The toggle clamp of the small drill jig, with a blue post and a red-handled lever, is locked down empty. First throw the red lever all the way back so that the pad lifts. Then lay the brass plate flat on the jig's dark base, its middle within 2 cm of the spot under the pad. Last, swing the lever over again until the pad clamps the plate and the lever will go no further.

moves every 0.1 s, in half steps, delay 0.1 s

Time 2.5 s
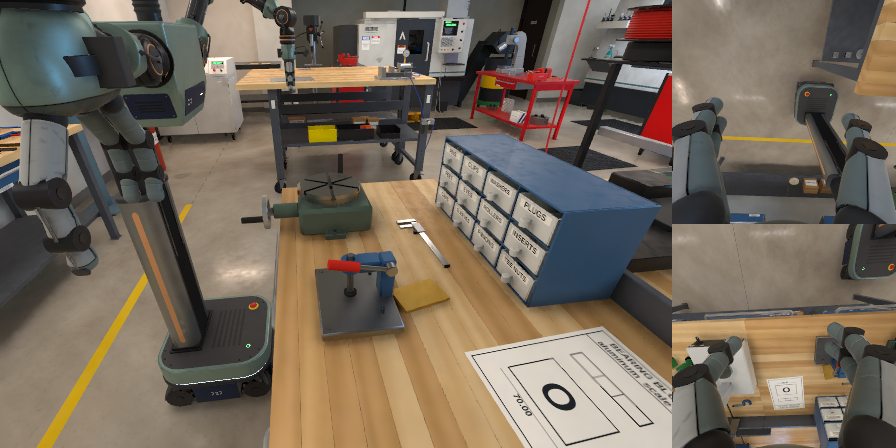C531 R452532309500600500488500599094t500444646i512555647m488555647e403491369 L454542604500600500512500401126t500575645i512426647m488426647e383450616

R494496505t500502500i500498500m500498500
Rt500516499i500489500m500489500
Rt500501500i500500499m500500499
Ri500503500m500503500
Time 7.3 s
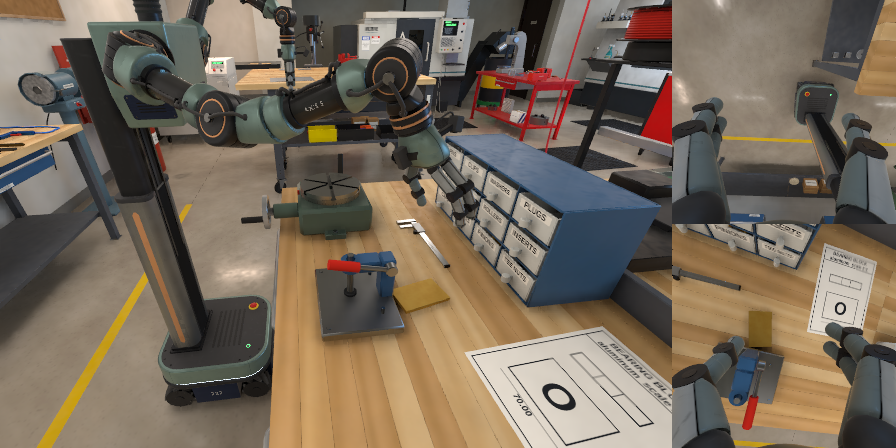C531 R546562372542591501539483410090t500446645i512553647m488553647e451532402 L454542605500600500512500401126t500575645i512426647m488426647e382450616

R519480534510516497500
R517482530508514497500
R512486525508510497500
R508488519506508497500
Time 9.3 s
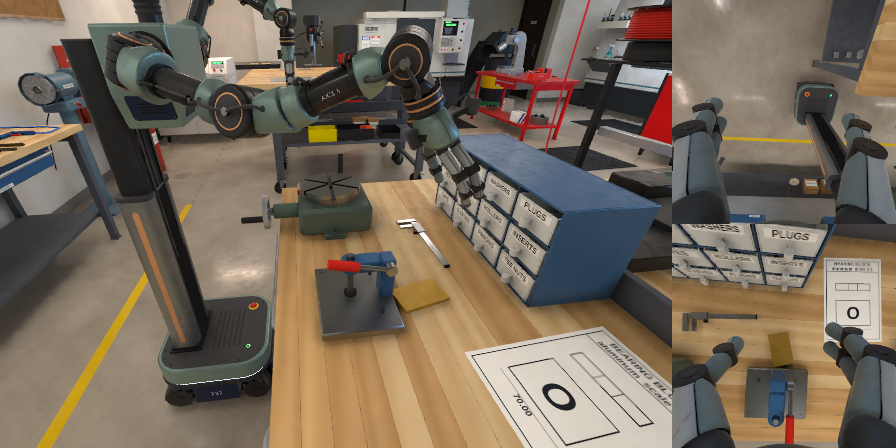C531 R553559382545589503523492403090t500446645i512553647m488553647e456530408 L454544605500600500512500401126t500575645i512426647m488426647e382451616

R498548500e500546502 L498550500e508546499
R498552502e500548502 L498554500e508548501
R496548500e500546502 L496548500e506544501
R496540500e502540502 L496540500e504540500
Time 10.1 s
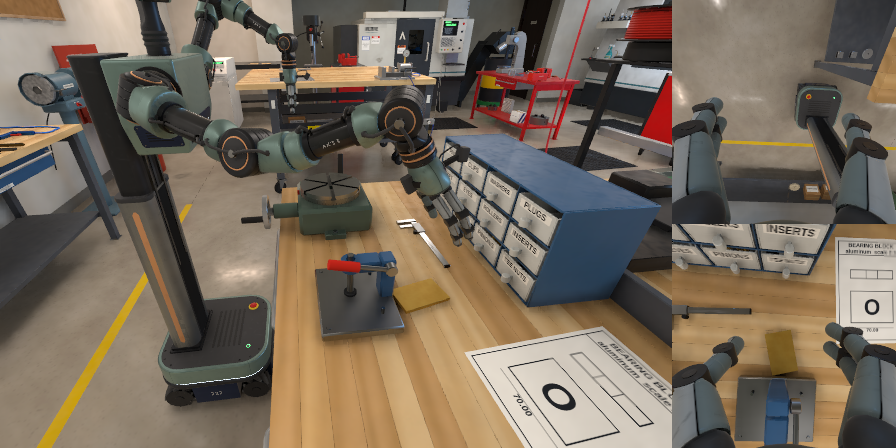C531 R553579382545589503523492403090t500446645i512553647m488553647e456549408 L454565605500600500512500401126t500575645i512426647m488426647e383470617

R498520502e504528504 L498522502e499530494
hold
R496498500
hold
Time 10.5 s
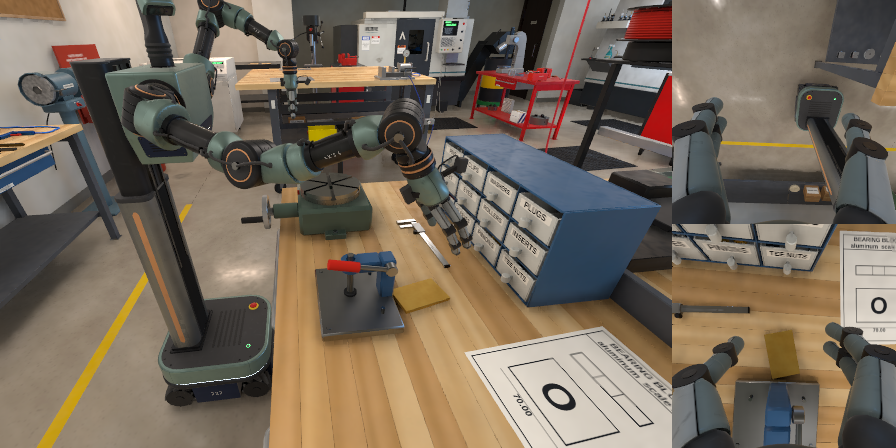C531 R553583383545589503523492403090t500446645i512553647m488553647e456555408 L454568605500600500512500401126t500575645i512426647m488426647e382476616

L496502500
R498500500
R498508500
R496538502
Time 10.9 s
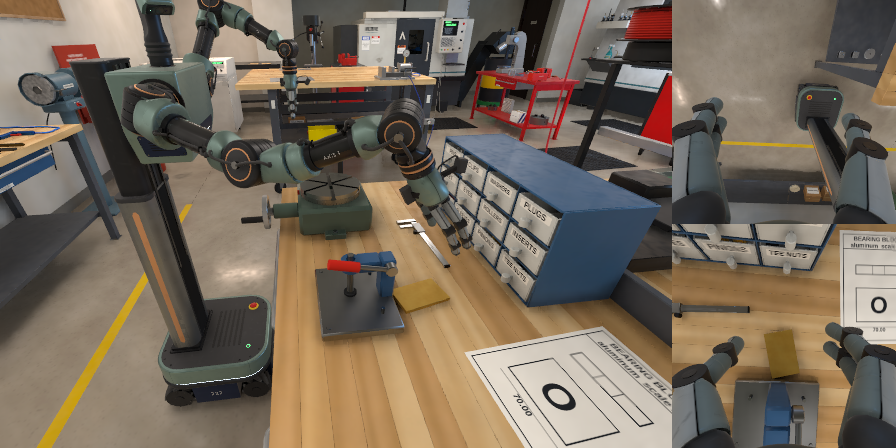C531 R553583382545589503523492403090t500446645i512553647m488553647e456555408 L454569605500600500512500401126t500575645i512426647m488426647e382476616

R496568502
R496584502
R496590502
R498590504
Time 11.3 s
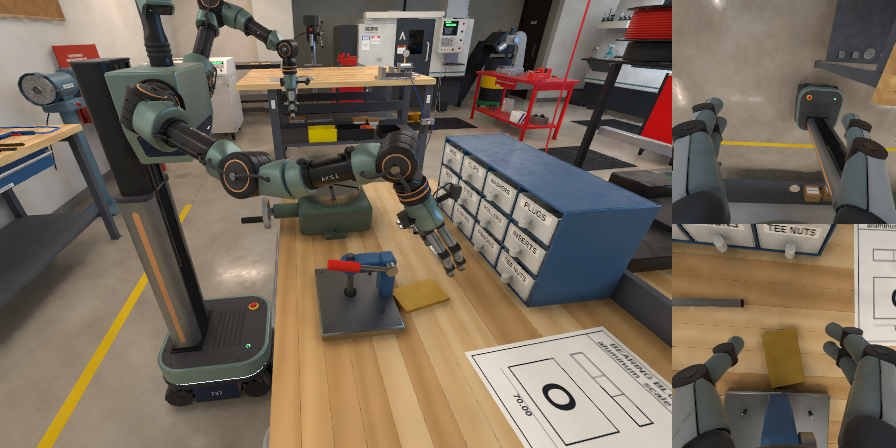C531 R553599383545589503523492403090t500446645i512553647m488553647e454561408 L454569605500600500512500401126t500575645i512426647m488426647e382476616

R498582504
R496566502
R496550502
R496532500
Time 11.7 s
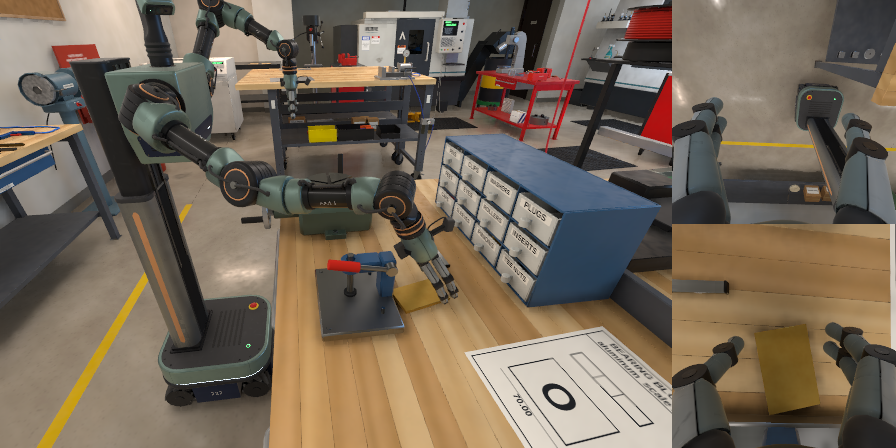C531 R553616383545589503523492403090t500446645i512553647m488553647e452567409 L454569605500600500512500401126t500575645i512426647m488426647e382476616

R496518500
R496506500
hold
hold
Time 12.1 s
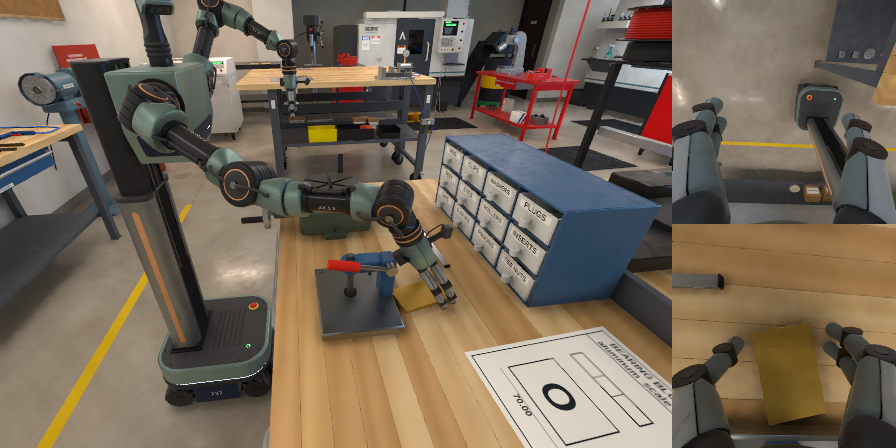C531 R553619383545589504523493403090t500446645i512553647m488553647e452567410 L454569605500600500512500401126t500575645i512426647m488426647e382476616

Rt500509501i500495500m500495500
Rt500515501i500488500m500488500
Rt500514500
Rt500510500i500488500m500488500
Ri500488500m500501500
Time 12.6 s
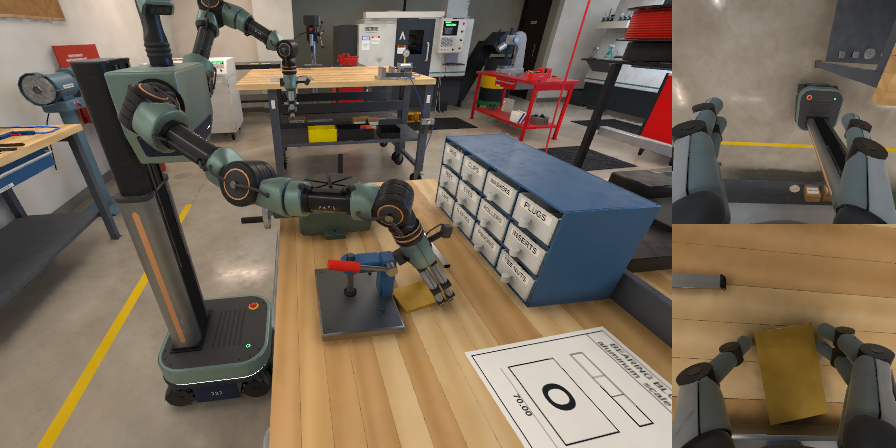C531 R553619384545589504523493403070t500456646i512543647m488544647e452567410 L454569605500600500512500401126t500575645i512426647m488426647e382476616

Rt500504500i500488500m500501500
Rt500507500i500488500
Rt500499500i500488500
Rt500505500i500498499m500495500
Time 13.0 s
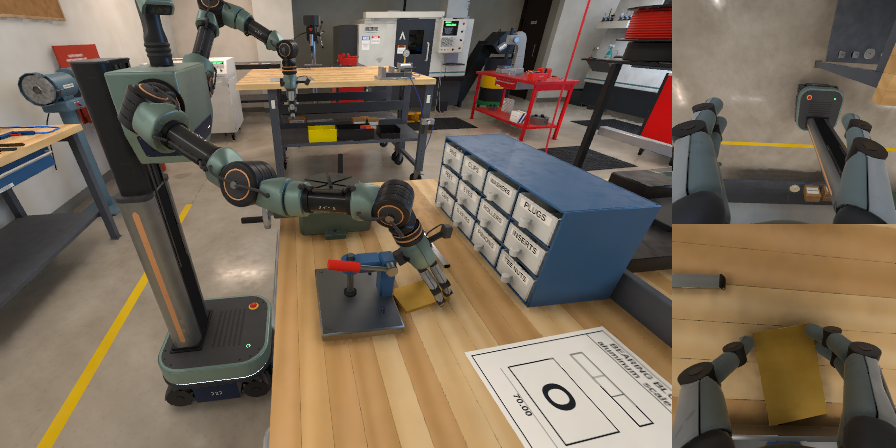C531 R553619384545589504523493403061t500458645i512529647m488545647e452567410 L454569605500600500512500401126t500575645i512426647m488426647e382476616

hold
Rt500508499i500501499m500493499
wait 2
Rm500494500
hold
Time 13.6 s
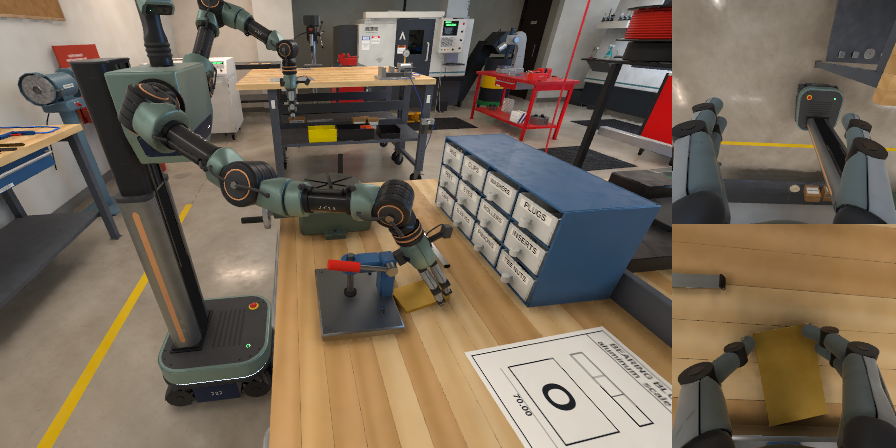C531 R553619384545589504523493403058t500459645i512527646m488543647e452567410 L454569605500600500512500401126t500575645i512426647m488426647e382476616

Rt500506500
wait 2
R496504496498500500500
hold
R498502496
R498498496
R496496500
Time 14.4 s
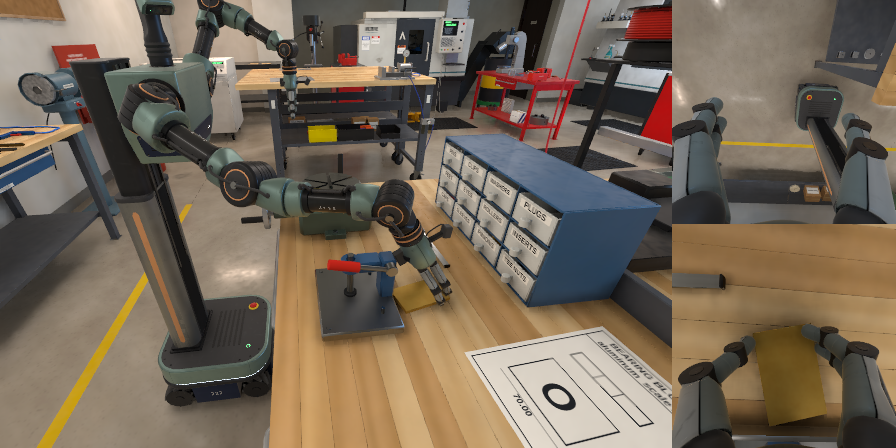C531 R553619384545589504523493403058t500459645i512527646m488543647e452568410 L454569605500600500512500401126t500575645i512426647m488426647e382476616

R497496512
R499496528
R501498548500502500500i500499500m500491500 L496498500
R500500560t500504500i500498500m500490500
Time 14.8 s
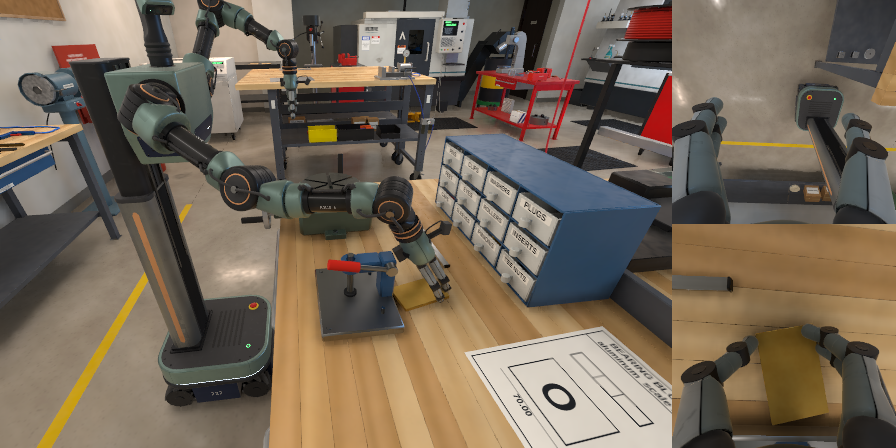C531 R554618387545589503523492403055t500463645i512527646m488544647e451570410 L454569604500600500512500401126t500575645i512426647m488426647e382476616

R496500567500504500500t500504500m500491500
R492502567t500504500i500497500m500492500
R490504567502504500500t500504499m500491499
R488504567502506502500t500505499i500497500m500490499
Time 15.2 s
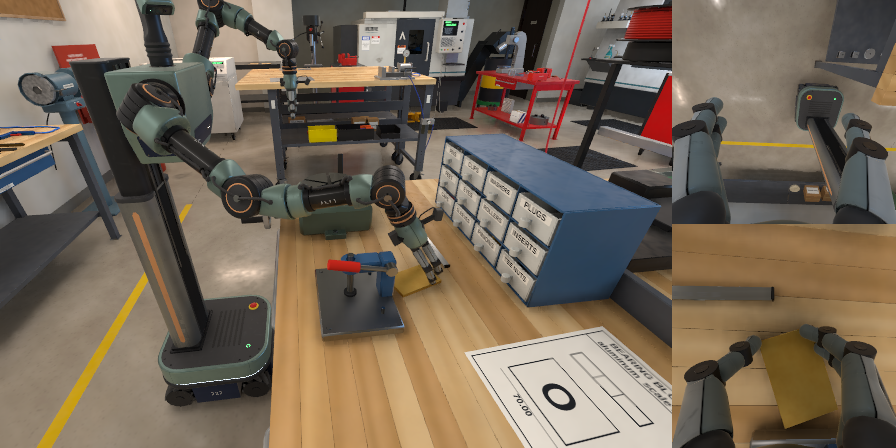C531 R553618401546589501520491403050t500466645i512524646m488542647e449577415 L454569605500600500512500401126t500575645i512426647m488426647e382476616

R487502570502508502500t500505499m500489499
R485502568502508500500t500505499i500497499m500489499
R478504564502506500500t500505499m500488499
R467504557502506502500t500505499i500497499
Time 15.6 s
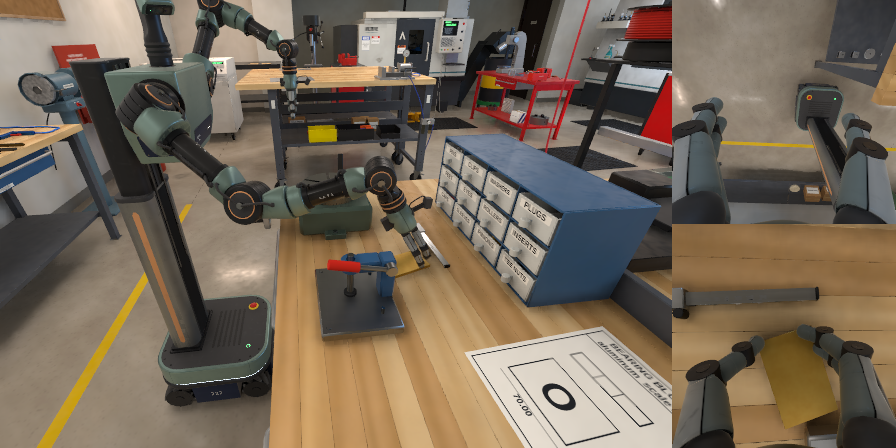C531 R551618415546589499515491402044t500470644i512521645m488541647e447584421 L454569605500600500512500401126t500575645i512426647m488426647e382476616

R454504545502506502500t500506499m500488498
R443504530500506502500t500507499i500498500m500487499
R433504517500506502500i500498499m500486498
R430504505t500509498i500497499m500485498
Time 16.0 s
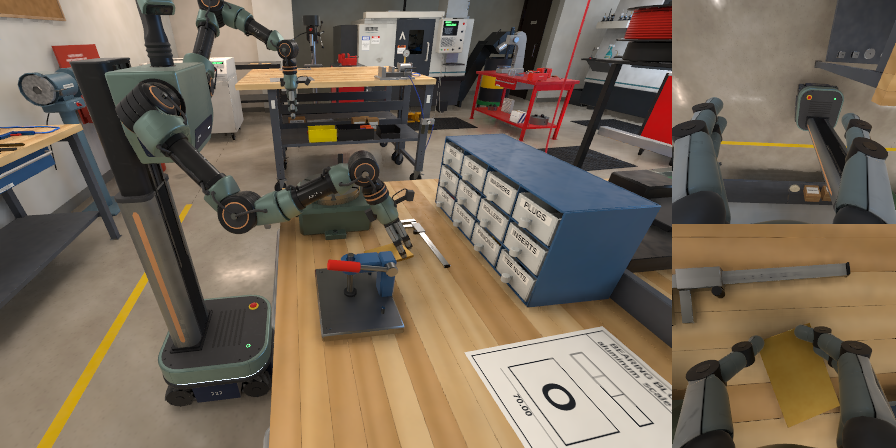C531 R541618424546589497511491401044t500469645i512519645m488541647e441593424 L454569605500600500512500401126t500575645i512426647m488426647e382476616

R435504496502504502500t500510498m500484498
R443504493i500497500
R457504492t500512497m500483498
R469504495
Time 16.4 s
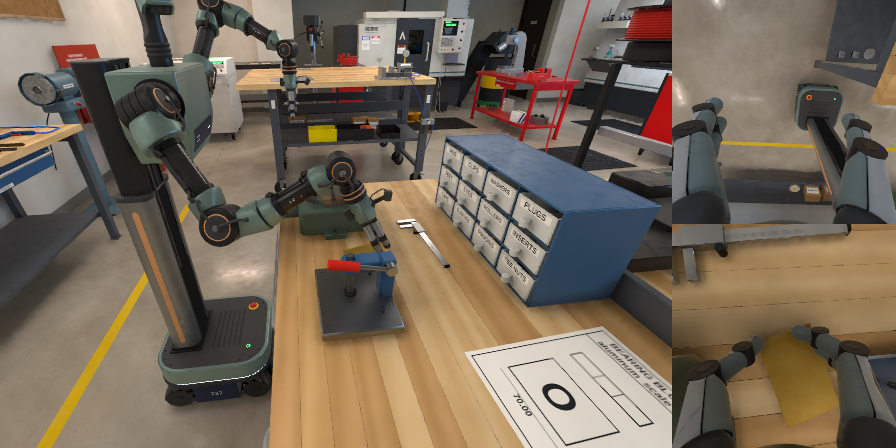C531 R528618424546589497509492401042t500469645i512516644m488541647e430599418 L454569605500600500512500401126t500575645i512426647m488426647e382476616

R483504496500500502500t500514496i500498499m500481497
hold
Rt500515496i500497499m500480497
hold
R498498498500500500500t500517495i500497499m500478497
hold
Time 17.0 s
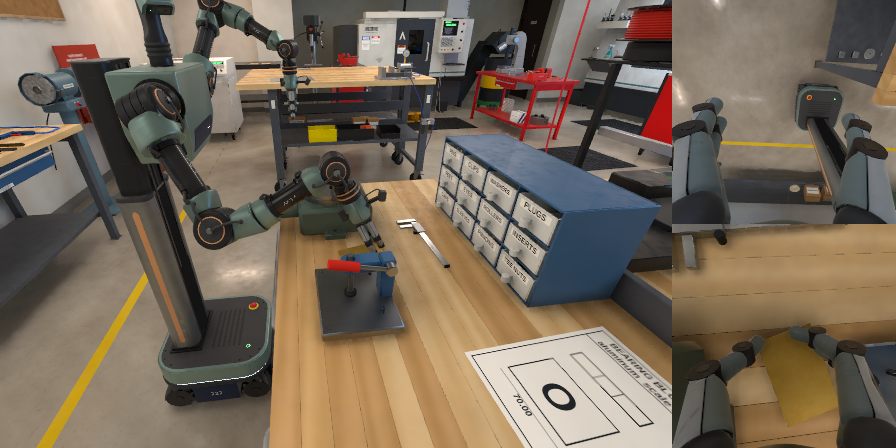C531 R526618424546589496509492401040t500470645i512513643m488542647e427599416 L454569605500600500512500401126t500575645i512426647m488426647e383476616

Rt500518494i500498499m500477496
hold
Rt500520494i500498499m500475496
R498498500
Rt500521493i500497499m500473495
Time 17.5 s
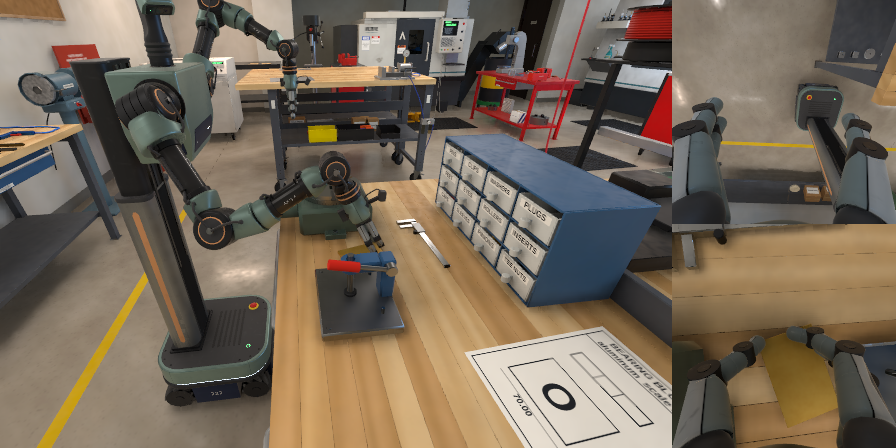C531 R526618424546589496509491401039t500471644i512511642m488542647e427600416 L454569605500600500512500401126t500575645i512426647m488426647e382476616

hold
Rt500521492i500497499m500471494
Rt500520493i500499500m500472495
Rt500509497i500511503m500481497
Rt500492501i500528506m500494499
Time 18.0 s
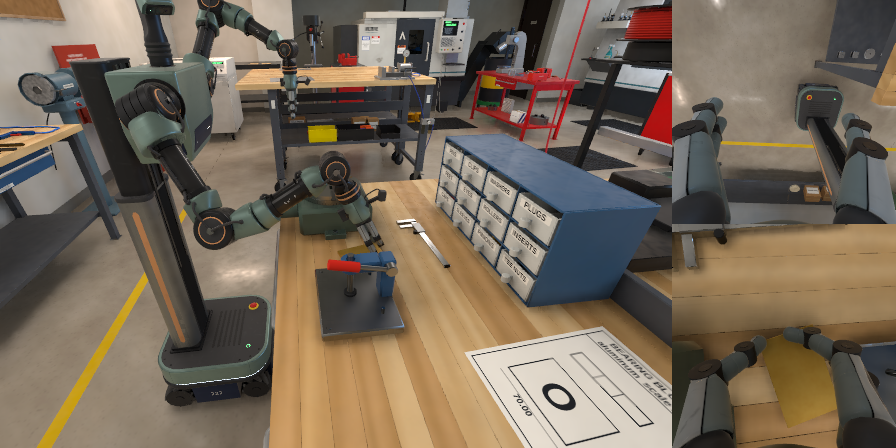C531 R526618424546589496509491401036t500472644i512508641m488543647e427600416 L454569605500600500512500401126t500575645i512426647m488426647e382476616

Rt500483501i500535505m500502499
Rt500481501i500528502
Rt500482500m500505500
Rt500493500i500506500m500503500
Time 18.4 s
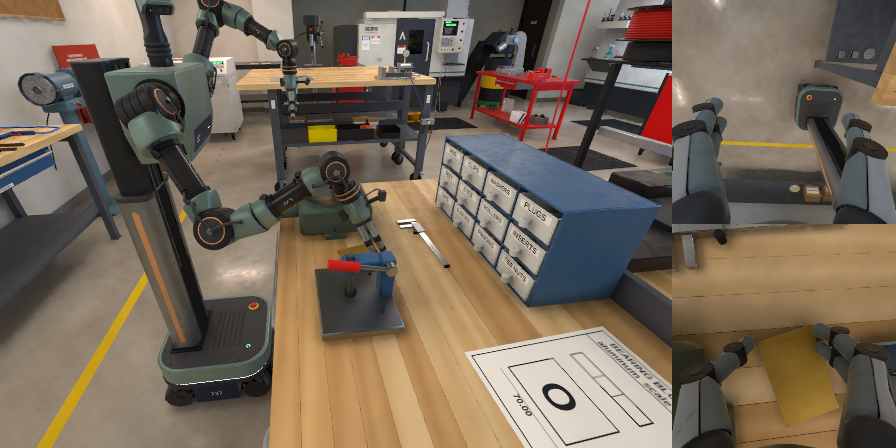C531 R526618424546589496509492401069t500456645i512541647m488543646e427599416 L454569605500600500512500401126t500575645i512426647m488426647e382476616

Rt500499500m500501500
Rt500503500
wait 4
R498496496
hold
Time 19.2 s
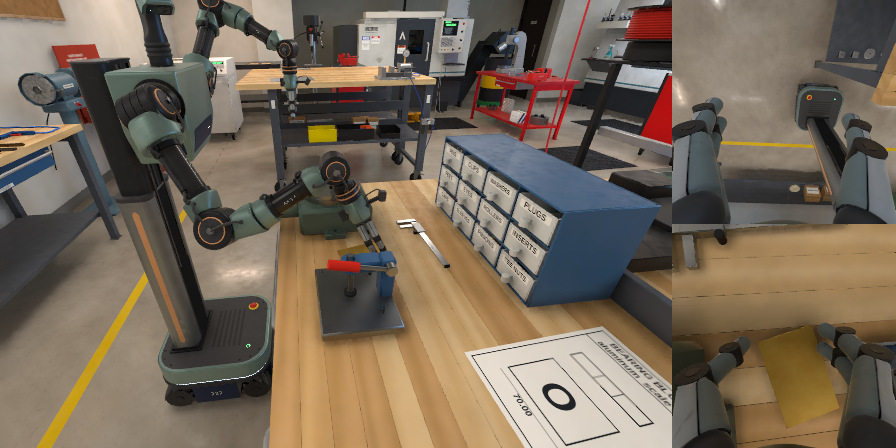C531 R526618424546589496509492401074t500454645i512545647m488545646e427600416 L454569605500600500512500401126t500575645i512426647m488426647e382476616

hold
R496498498
hold
hold
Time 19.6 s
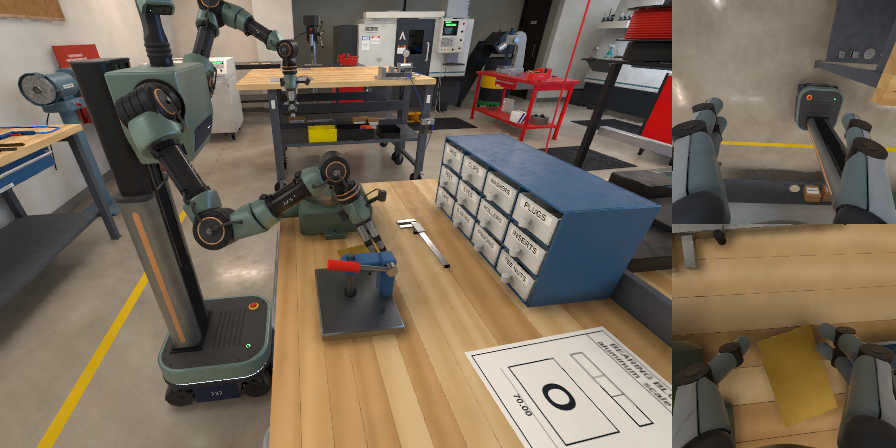C531 R525617424546589497509492401074t500454645i512545647m488545646e427599415 L454569605500600500512500401126t500575645i512426647m488426647e382476616

R498492500e504492504 L498492500e502494500
R500482500e504482504 L498482500e502484500
R498472500e504472504 L498472500e504474500
R498464498e502464502 L496466498e504464498
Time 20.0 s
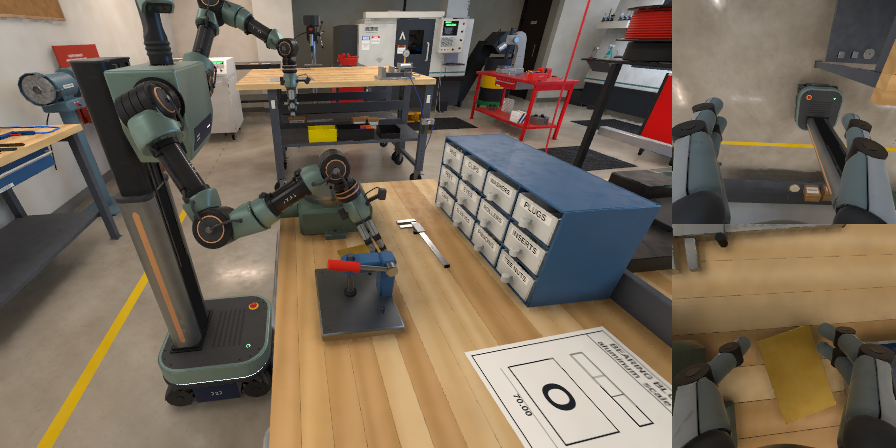C531 R525616424546589496509492401074t500454645i512545647m488545646e427598416 L454567605500600500512500401126t500575645i512426647m488426647e382474616

R498456498e504458502 L496456498e504458498
R498450498e506456501 L498448500e502454496
R498448500e506456501 L498448500e501454494
R498454500e504458502 L498454500e502458498
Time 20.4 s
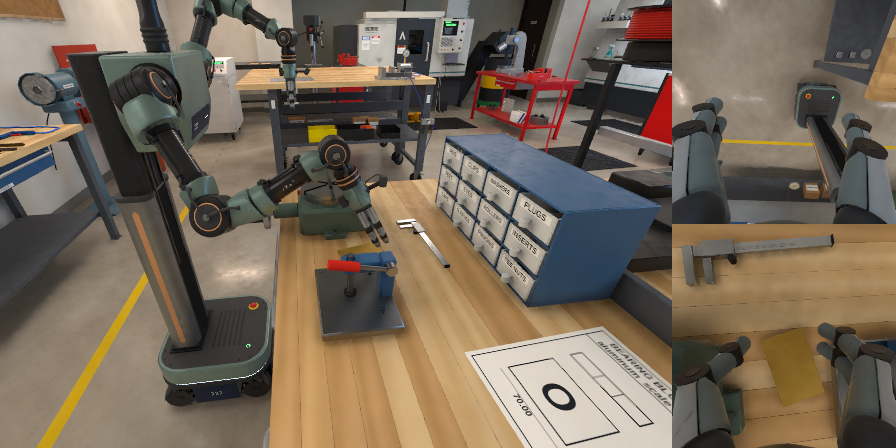C531 R525606423546589496509492401074t500454645i512545647m488545646e428589415 L454557605500600500512500401126t500575645i512426647m488426647e382465616

R498458500e504458502 L498458500e504460500
R498458500e502458502 L498460500e504460500
R498456500e504458502 L496458498e504458498
R498456498e504458502 L496456498e504458498
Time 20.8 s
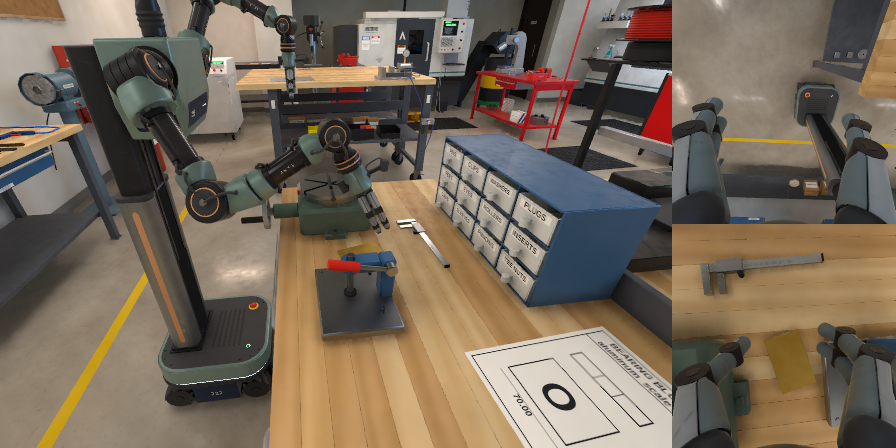C531 R525597424546589497509492401074t500454645i512545647m488545646e428580415 L454548605500600500512500401126t500575645i512426647m488426647e382456615

R498458498e502458502 L498458500e504458498
R496458498e502458502 L498458500e504458498
R496458500e502458502 L498460498e504458500
R498456500e504458504 L498458498e504458498
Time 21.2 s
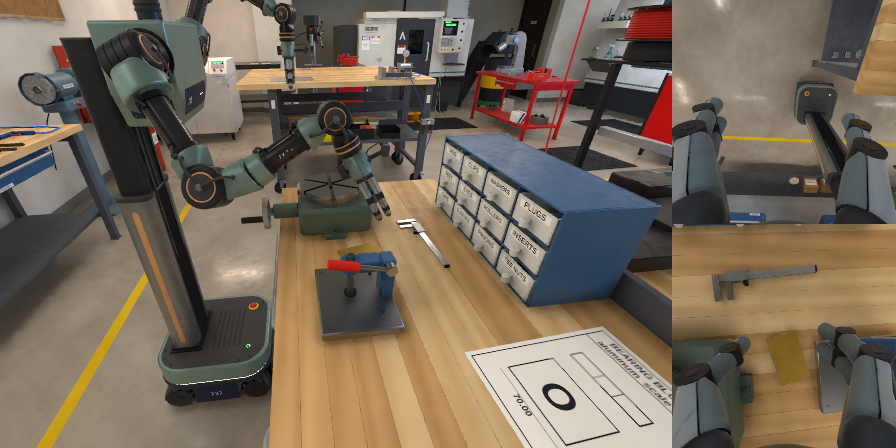C531 R525588423546589496509492401074t500454645i512545647m488545646e428571415 L454539605500600500512500401126t500575645i512426647m488426647e382447615

R498460500e504460504 L496460500e504460500
R498460498e502460502 L496458500e502460500
R498458498e502458502 L496458500e504458498
R498456498e504456502 L498456500e504456498
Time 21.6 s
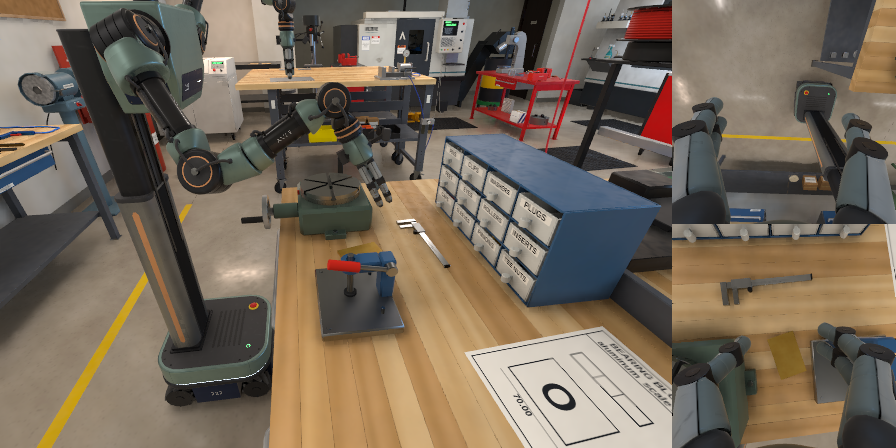C531 R525579424546589496509492401074t500454645i512545647m488545646e428562415 L454530605500600500512500401126t500575645i512426647m488426647e382439615

R498460500e502460504 L498460498e506460499
R498458500e502458504 L498458498e504458498
R498456500e504458502 L496458500e504458498
R496456498e504458502 L496458500e504458498
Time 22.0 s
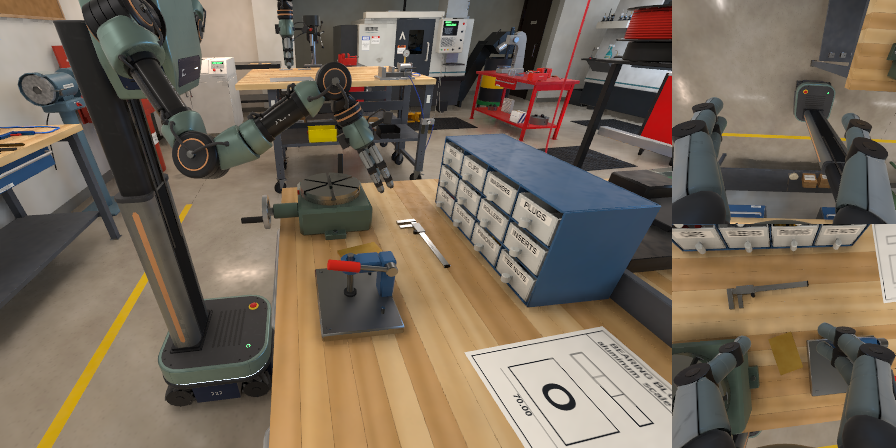C531 R525570423546589496509492401074t500454645i512545647m488545646e428553415 L454521605500600500512500401126t500575645i512426647m488426647e382429615

R496460498e502460502 L498460500e504460500
R498462500e502460504 L498462500e506460499
R498468500e500460504 L496468498e508462501
R498478500e498470504 L496478498e506470501
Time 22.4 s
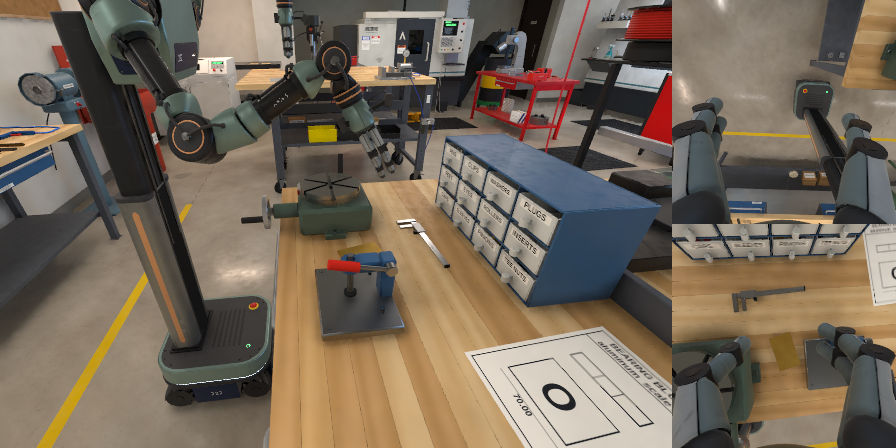C531 R525561423546589496509492401074t500454645i512545647m488545646e428544415 L454512605500600500512500401126t500575645i512426647m488426647e382421616

R498488500e500484504 L498486500e506484499
hold
hold
hold
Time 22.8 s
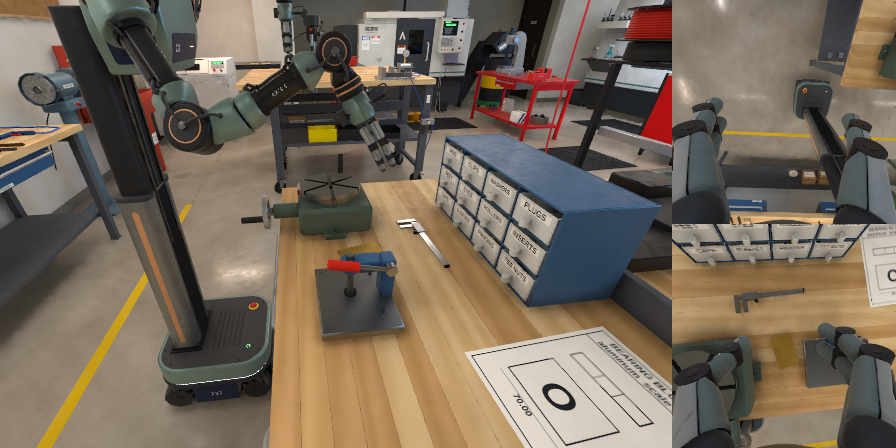C531 R525559424546589496509492401074t500454645i512545647m488545646e427540416 L454510605500600500512500401126t500575645i512426647m488426647e383417616

hold
R487508465504492498500t500505500i500496500m500495500
R473522432507482493500t500512500i500488500m500488500
R465530409509474489500t500509500i500494500m500493500
R464532403509472487500t500502500i500498500m500498500
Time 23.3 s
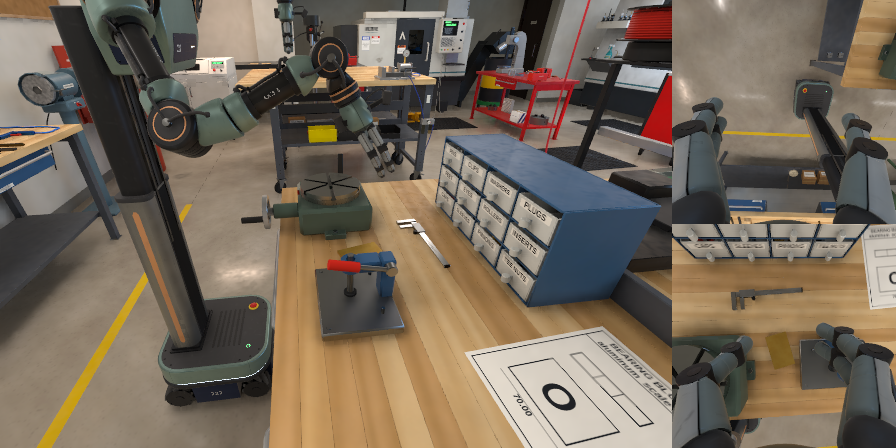C531 R523561417547588501515493401066t500458645i512541647m488541646e421537405 L454510605500600500512500401126t500575645i512426647m488426647e383417616

R464534401511472489500t500501500i500499500m500499500
R464534403511472489500t500514498i500488498m500489499
R463532407513480489500t500503500i500496500m500497500
R457532410517486490500t500509499i500493499m500493499
